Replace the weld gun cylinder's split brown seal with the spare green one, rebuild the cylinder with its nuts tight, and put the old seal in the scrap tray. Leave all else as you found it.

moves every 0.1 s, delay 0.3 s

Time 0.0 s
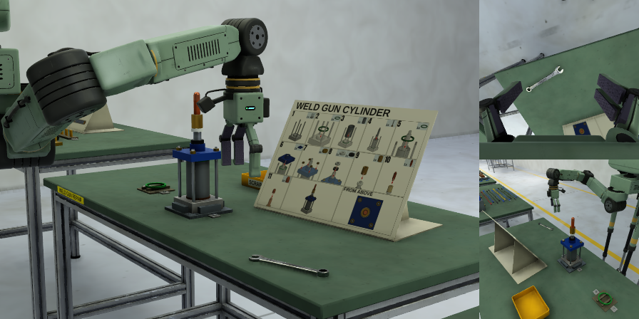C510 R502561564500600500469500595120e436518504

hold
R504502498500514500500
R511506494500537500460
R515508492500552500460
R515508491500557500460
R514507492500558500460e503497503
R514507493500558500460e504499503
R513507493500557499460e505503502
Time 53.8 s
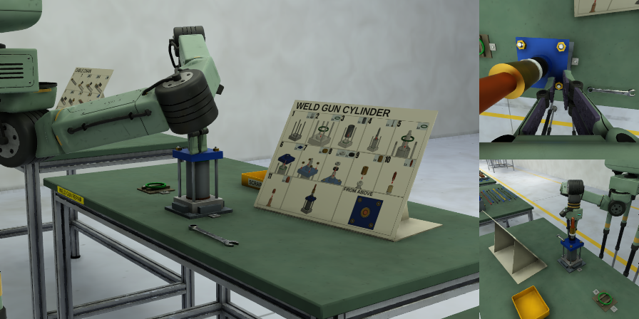C510 R474562653503599515568509427013e477529559

hold
hold
hold
R500500500500504500500
R500501499500523503500
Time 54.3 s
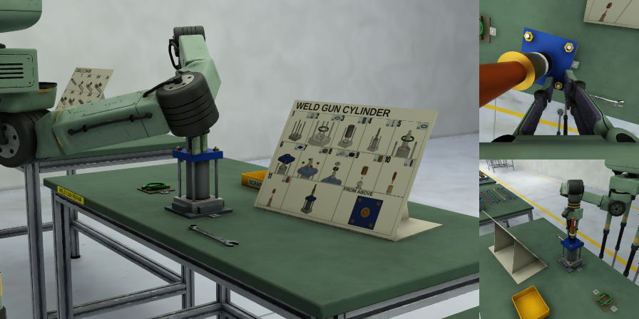C510 R474562653503599515576507436019e477529559

R501501498501544507500
R502500498502554508500
R500500498502556508500
R500500498502557508500
R500501497502557508500
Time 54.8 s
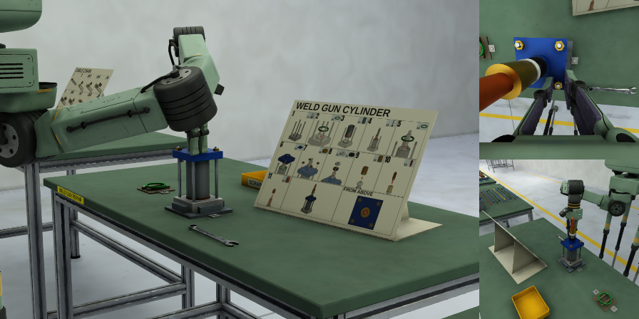C510 R474562653503599514551511415020e476526557

R499501497502556509500e494490495
R498501497502557509500e497497497
R498501498501557508500
R498500498501553508491
R498500500501533505500e493487498
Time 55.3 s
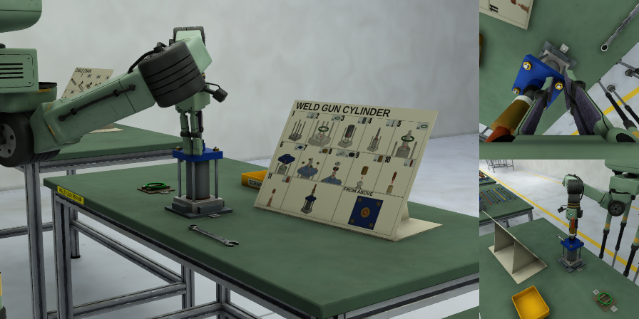C510 R474562651503599515452514414019e471516553

R498499502501513502500
hold
hold
hold
R500499502501495499496
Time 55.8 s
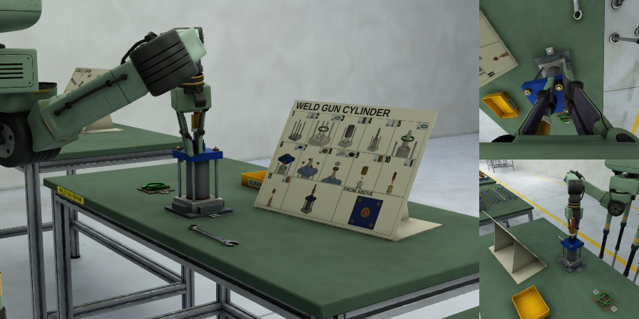C510 R473562650503599514406507467013e467510552

R501499503500476497500
R502499503499455494500
R502499504499444492500e514526506
R501499504500443491500e513527506
R500499504500442492500
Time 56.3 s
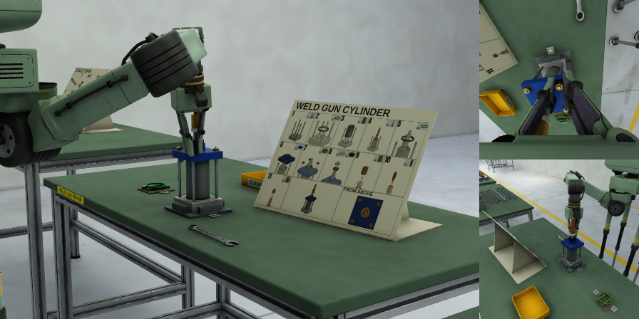C510 R474562650503599514411509456013e468512552

R500499504499442492500
R499499504499441492500
R498499503499442492500
R498499503499442492500e505511505
R497500502499445492510e502504503
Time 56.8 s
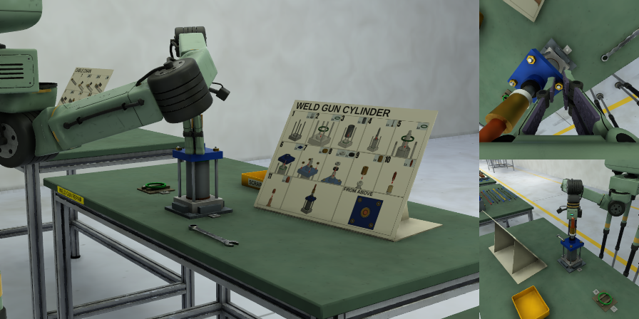C510 R475562652503599514492514401013e474524556

R498500501499465495506
R499500500499485498500
hold
R500500500501504501500
R501500499501523503500
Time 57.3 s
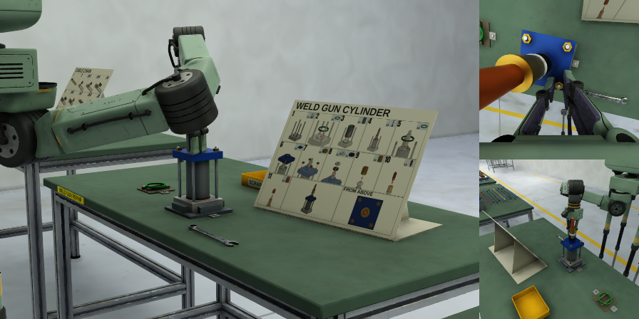C510 R474562653503599514574507434017e477528558

R502500498501544506500
R502500497501555508500
R501500497502556509500
R500500497502556508500
R499500497502558508500
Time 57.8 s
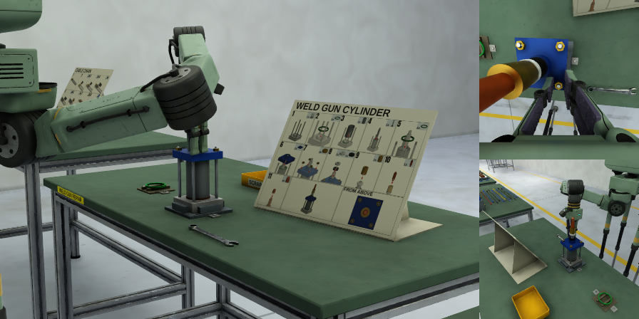C510 R474562653503599514551511415019e475525557

R499500498502557508500e496494496
R499501497502557509500
R499501498502556509500e493488496
R498500498501553508500
R498500499501534505500
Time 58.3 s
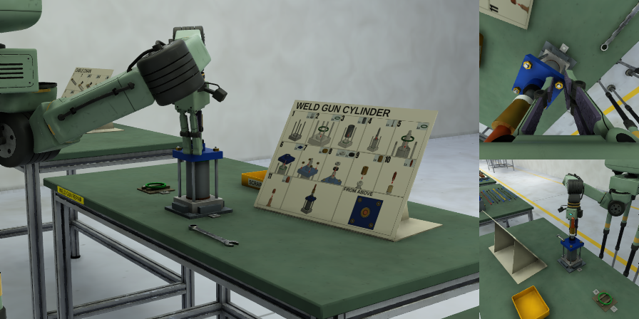C510 R474562652503599515451514414019e471516553

R500500500500512502500
R500500500
R500500500500500500500
hold
R500500500500500500491
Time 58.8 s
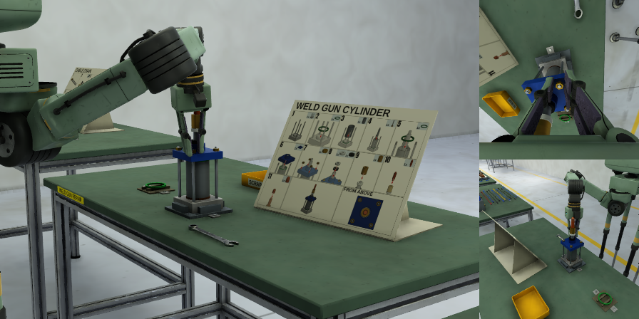C510 R474562651503599514406507467019e467509552

hold
hold
hold
R501500500500496499500
R502500501500477496497
